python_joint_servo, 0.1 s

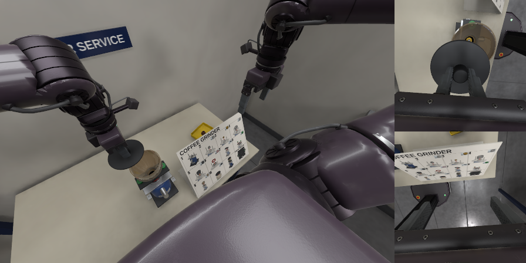R joints 28 140 -16 126 -77 46 112, 283 -427 464, 0 0 -100, 0 -100 0, 110. L joints 128 11 -111 100 -71 34 -92, 435 -1 384, 0 1 -100, -100 -1 0, 26. Torso joints 805. Base. Camera 114 -50 751, 50 -39 -77, -62 -79 0
right.servo_j([0.494, 2.446, -0.274, 2.201, -1.347, 0.811, 1.949])
right.gripper.move(0.110)
left.servo_j([2.234, 0.189, -1.943, 1.743, -1.232, 0.600, -1.603])
left.gripper.move(0.026)
torso.move(0.805)
base.move(0.000, 0.000, 0.000)

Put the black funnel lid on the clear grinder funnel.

right.servo_j([0.491, 2.445, -0.269, 2.201, -1.347, 0.812, 1.953])
left.servo_j([2.193, 0.133, -1.897, 1.768, -1.216, 0.563, -1.501])
left.gripper.move(0.000)
